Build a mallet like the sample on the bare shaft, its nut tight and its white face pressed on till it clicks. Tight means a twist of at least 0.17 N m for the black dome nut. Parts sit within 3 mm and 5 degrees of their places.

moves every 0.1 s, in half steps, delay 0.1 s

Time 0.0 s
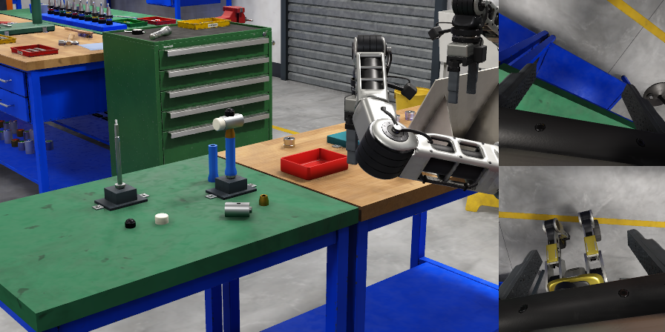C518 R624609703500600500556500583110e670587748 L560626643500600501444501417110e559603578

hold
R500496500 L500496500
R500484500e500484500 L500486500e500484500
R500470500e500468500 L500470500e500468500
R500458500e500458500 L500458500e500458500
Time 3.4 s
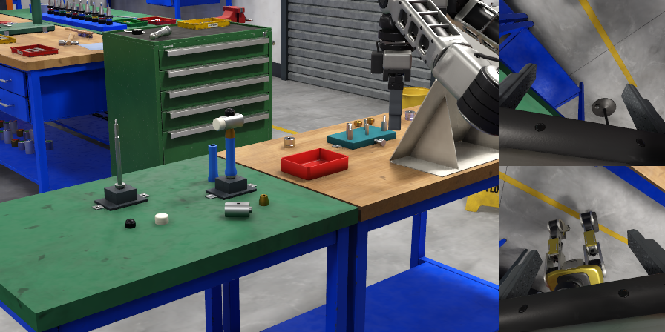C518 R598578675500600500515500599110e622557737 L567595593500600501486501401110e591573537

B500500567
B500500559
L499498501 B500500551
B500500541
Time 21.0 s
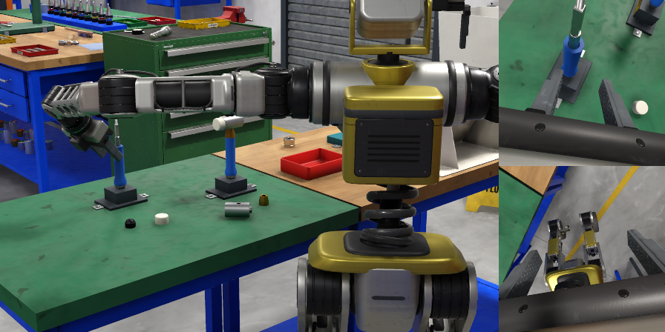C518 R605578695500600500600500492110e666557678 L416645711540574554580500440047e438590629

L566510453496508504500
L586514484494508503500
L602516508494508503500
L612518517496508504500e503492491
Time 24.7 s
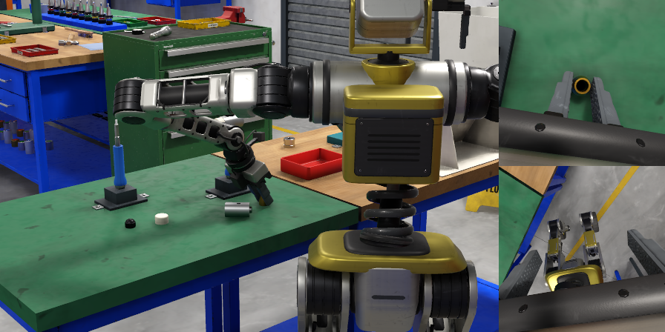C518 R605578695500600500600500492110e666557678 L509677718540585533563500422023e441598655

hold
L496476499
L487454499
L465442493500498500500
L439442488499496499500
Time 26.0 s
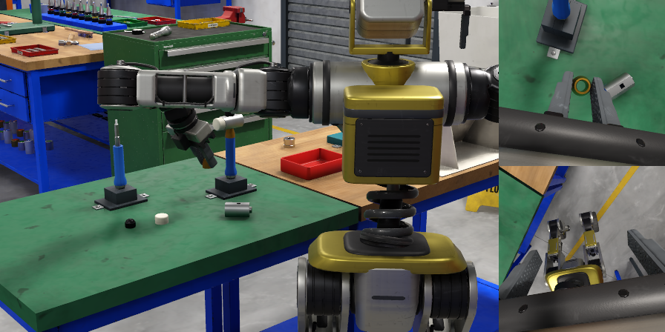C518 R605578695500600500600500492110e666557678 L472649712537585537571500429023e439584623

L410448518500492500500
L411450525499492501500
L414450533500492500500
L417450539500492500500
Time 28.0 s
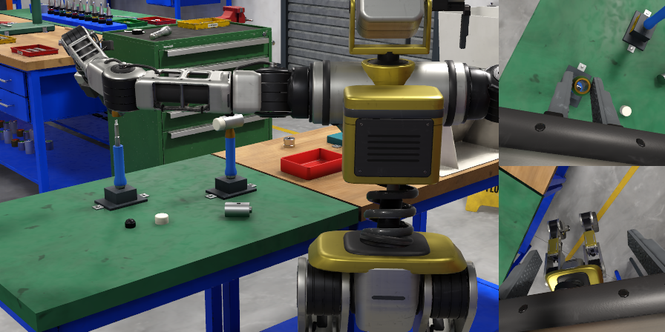C518 R605578695500600500600500492110e666557678 L419621726530585542581501441023e438588641

L500528500
L500530500
L500534500
L500538500
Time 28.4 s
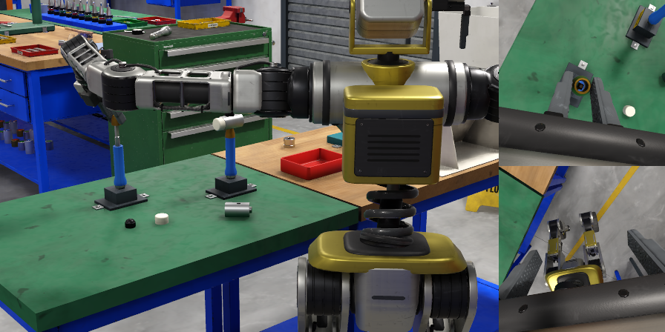C518 R605578695500600500600500492110e666557678 L419627725530585542581501441023e438588640

L500532500
L500524500
L500524500
L500528500
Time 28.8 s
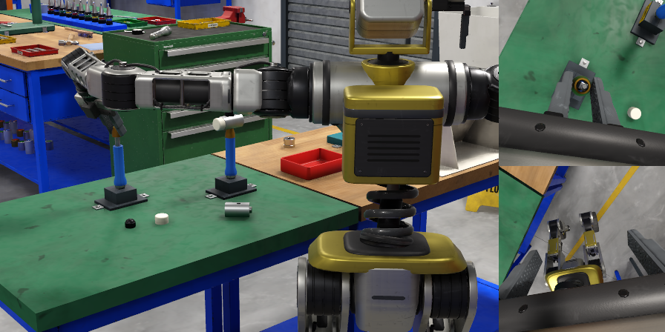C518 R605578695500600500600500492110e666557678 L419634725530585542581501441023e438588640

L501528499
L500522500
L500512500
hold
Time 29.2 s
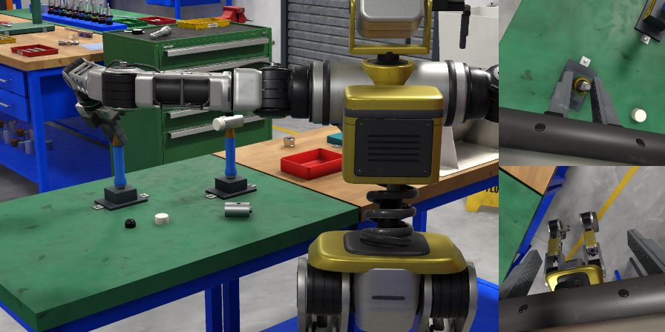C518 R605578695500600500600500492110e666557678 L419639725530585542581501441023e438588640

hold
L500502500500500500516
hold
hold
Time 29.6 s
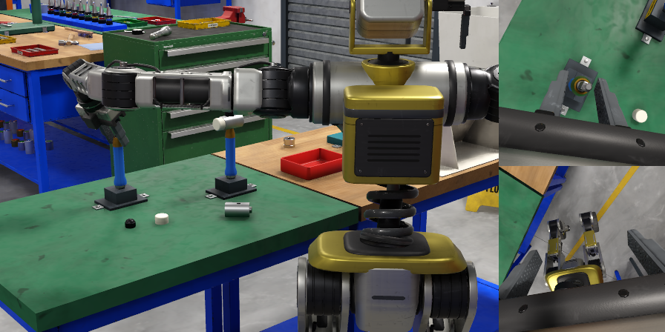C518 R605578695500600500600500492110e666557678 L419640725530585542581501441039e438588640

hold
L501496499499500499518
L500480494499496499500
L498466487496492499500
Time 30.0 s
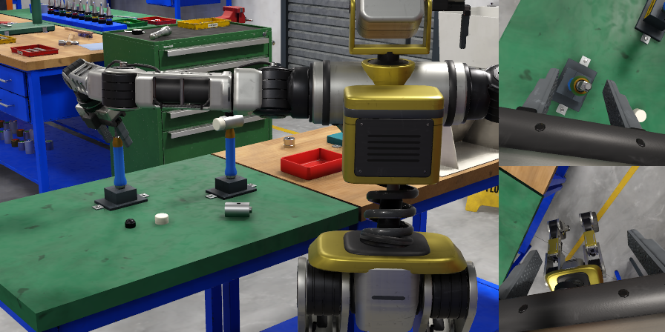C518 R605578695500600500600500492110e666557678 L419639725531585542581500441057e438588640

L495474465490482499500e498494467
L495490445484470496500e501492445
L502504429479456496500
L516514426474448495500
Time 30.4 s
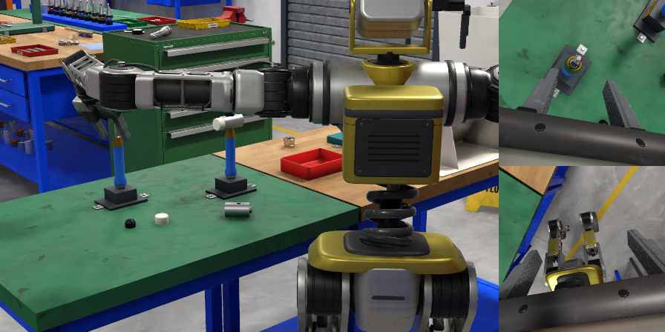C518 R605578695500600500600500492110e666557678 L418635716525588540590494457057e438586633

L545524443474442495500
L570528465476440496500
L587530479477438497500
L596530488479434499500e503486494
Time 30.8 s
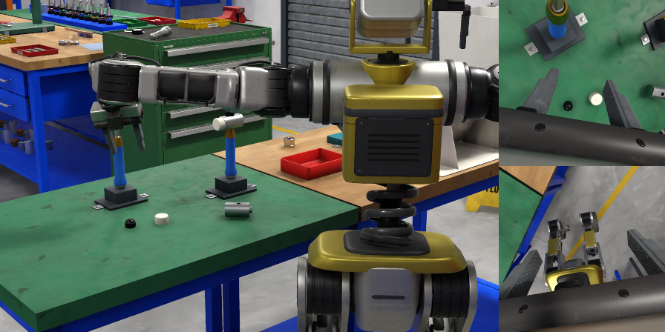C518 R605578695500600500600500492110e666557678 L430640706512594531599487500057e440580620

L600532489483434500500
L600532489486434503500
L599532488487432504500
L599530488490432504500
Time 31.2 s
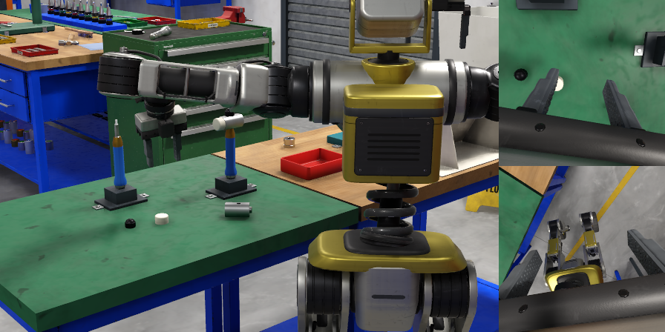C518 R605578695500600500600500492110e666557678 L451647703498598522587491548057e440578621

L599530488492432506500
L599530488494432509500
L599530491497432509500
L596530491500432511500
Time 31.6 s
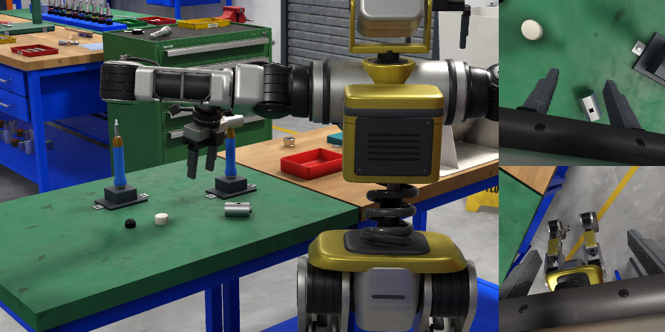C518 R605578695500600500600500492110e666557678 L473654701484598512553498585057e438584636

L588526491502438513500
L576522491503448511500
L558518492501462507500
L538512495501474504500
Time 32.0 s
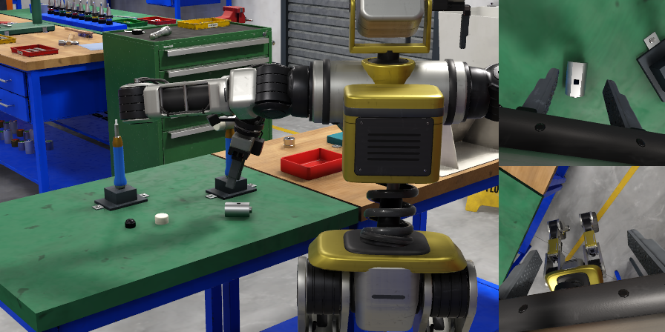C518 R605578695500600500600500492110e666557678 L491659699473596504514500599057e442600660

L518506498500486503500
hold
L500500500500500500500
hold
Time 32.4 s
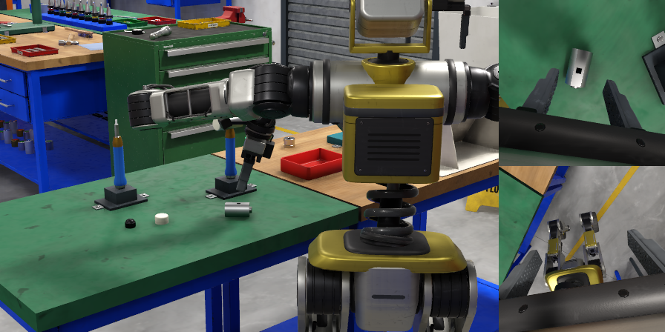C518 R605578695500600500600500492110e666557678 L495660698470595501505500600057e446605666

L500502500
L497518497
L494538497
L491550497
L491554497e499504496
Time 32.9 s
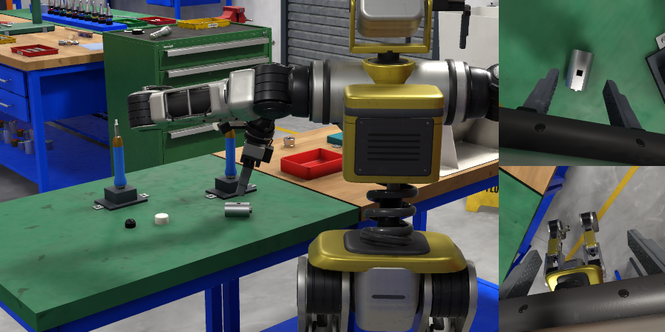C518 R605578695500600500600500492110e666557678 L494664698470596501505500600057e446606665

L494548497e500506497
L497538500
L497530500
L497522500
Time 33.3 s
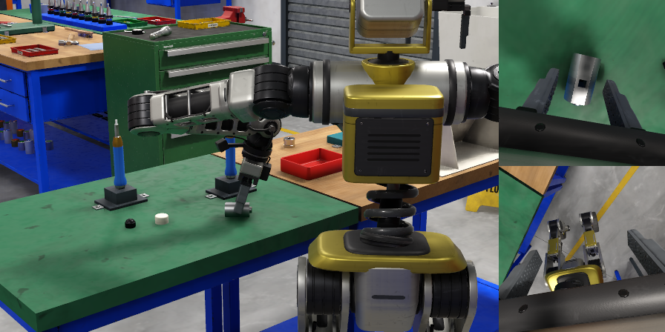C518 R605578695500600500600500492110e666557678 L493674698470595501505500600057e446608665

L497512500
hold
hold
L501500499500500500460
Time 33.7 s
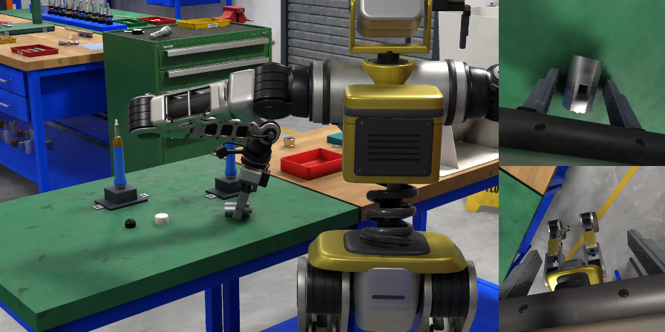C518 R605578695500600500600500492110e666557678 L492678698470596502505500600057e446609664

L500500500500500500460
L500500500500500500460
L500500500500500500490
L500500500500500500490
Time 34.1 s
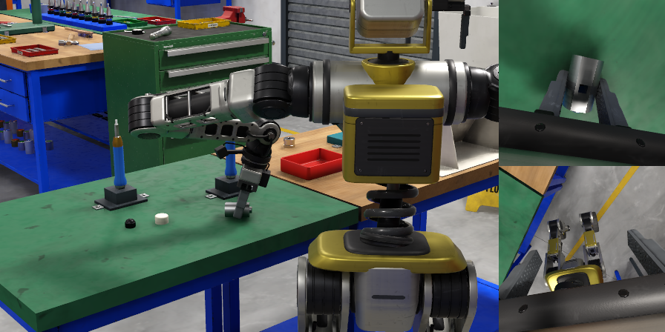C518 R605578695500600500600500492110e666557678 L492678698470596502505500600036e446609664

L500500500500500500490
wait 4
L499478501499502499500
L492456503499508499500
L476442507497520497500
L461440512493536493500
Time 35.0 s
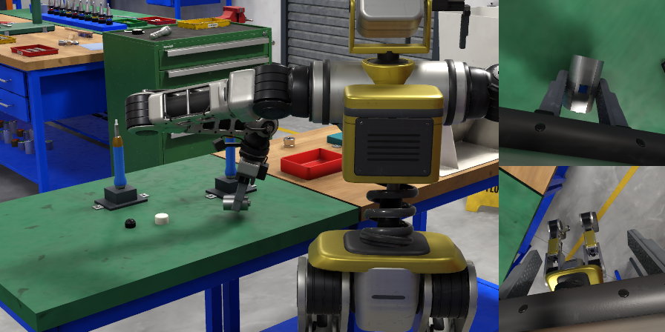C518 R605578695500600500600500492110e666557678 L491672698472596502510501599036e445607663

L445444516490550490500
L435448518490558490500
L432448518493562490500
L431446519493564490500
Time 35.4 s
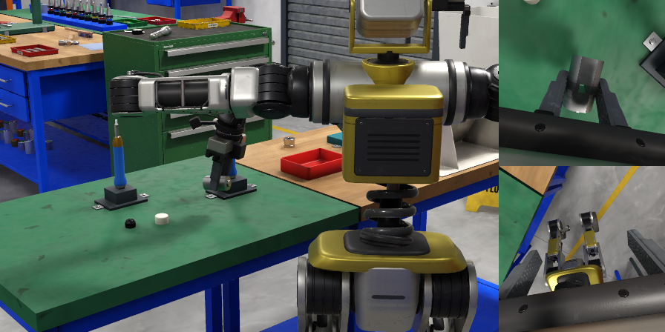C518 R605578695500600500600500492110e666557678 L478660701480598505547505588036e439594651

L431446519494566492500
L431448519497566492500
L429448518499566493500
L429448518499566493500e501486465
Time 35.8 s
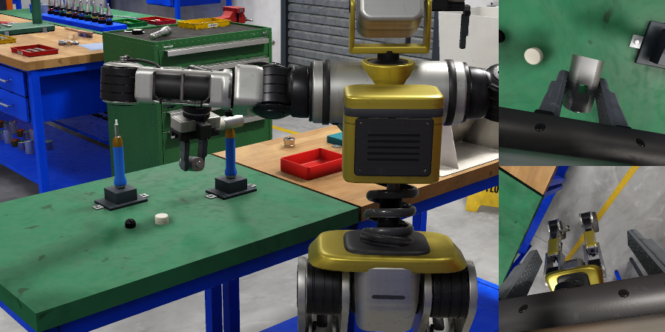C518 R605578695500600500600500492110e666557678 L463649705491599509583503556036e438585637

L431448519501566493500e501496473
L431448519504566493500
L431446519506566494500
L432446518507568496500
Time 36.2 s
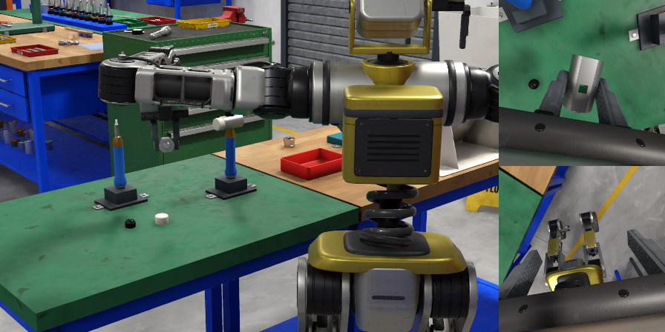C518 R605578695500600500600500492110e666557678 L448638709502599512599497510036e438583631

L431446519510566496500
L431448519510566496500
L431448519511566497500
L434448519514564497500
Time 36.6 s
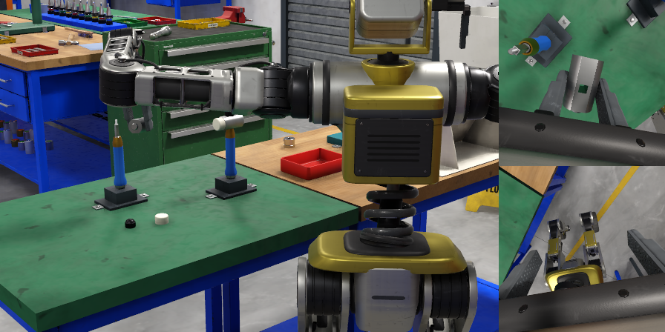C518 R605578695500600500600500492110e666557678 L434628713511598515594494468036e438584634

L442460516514556497500
L453474513513548498500
L469486509510536501500
L480494506507524501500
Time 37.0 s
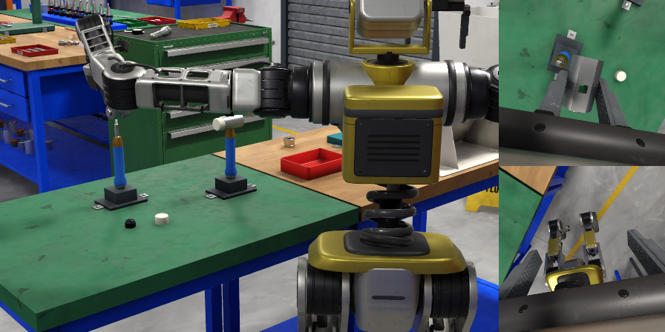C518 R605578695500600500600500492110e666557678 L422620716521596518572497431036e438587643

L490496502504512501500
hold
L500498500500500500500
hold
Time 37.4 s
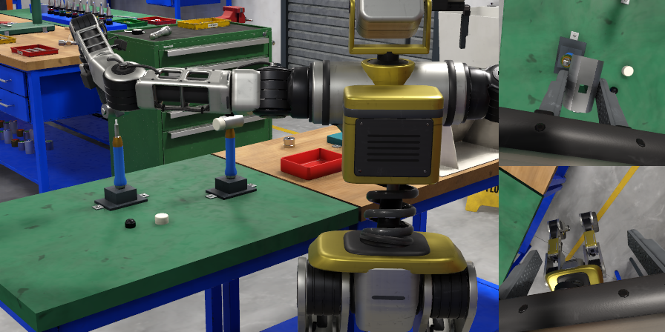C518 R605578695500600500600500492110e666557678 L419619717522596519564500423036e438588645

hold
L500500514
L497502528501500499500
L498504537501502499500
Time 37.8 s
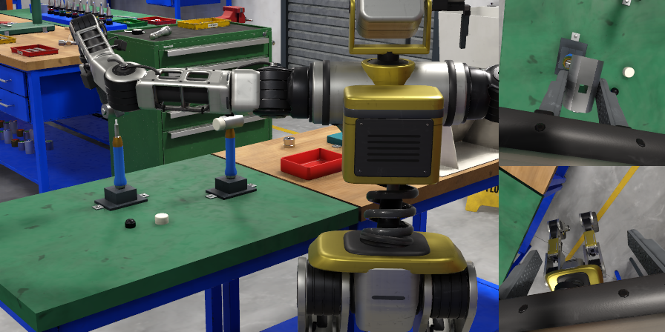C518 R605578695500600500600500492110e666557678 L419620719523596519564500423036e438588647

L496506533
L499510518
L500514506
L501516499
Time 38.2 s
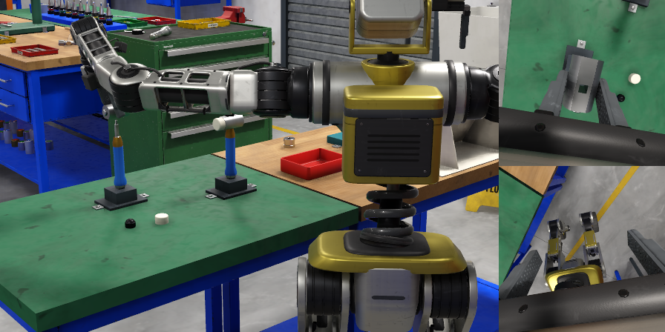C518 R605578696500600500600500492110e666557678 L418622725523595519564500423036e440591654

L501516499
L499516499
L499518499
L500526500
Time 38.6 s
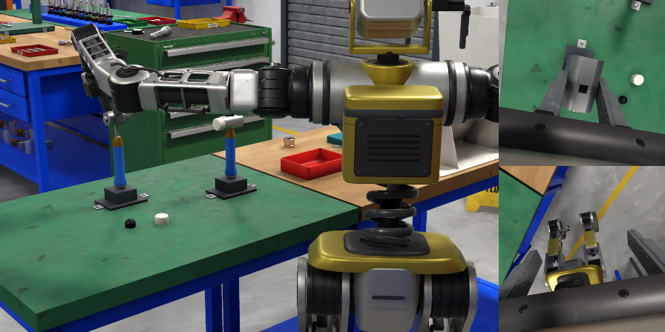C518 R605578695500600500600500492110e666557678 L418627725523595519564500423036e440591653

L501530499
L501528499
L501520499
L500510500
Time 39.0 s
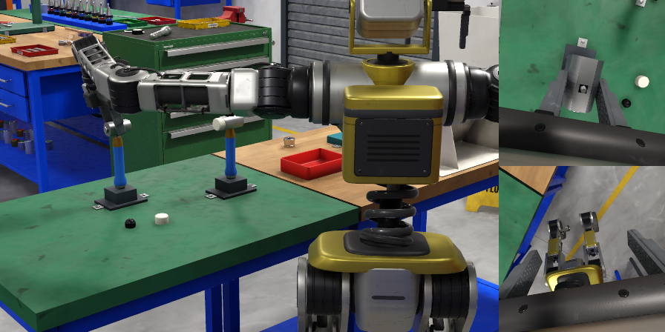C518 R605578695500600500600500492110e666557678 L418633725523595519564500423036e439591651

hold
hold
hold
L500500500500500500515
hold
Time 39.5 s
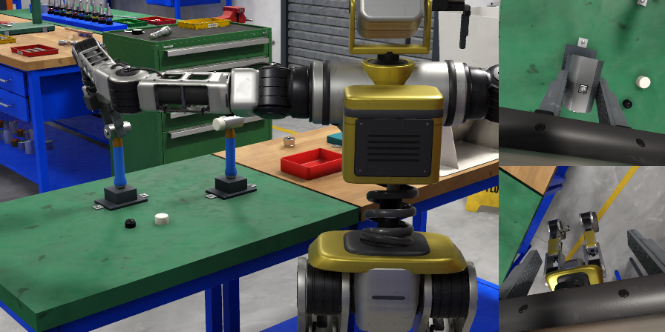C518 R605578695500600500600500492110e666557678 L418634725523595519564500423036e439591651

hold
hold
L491496492
L477486480
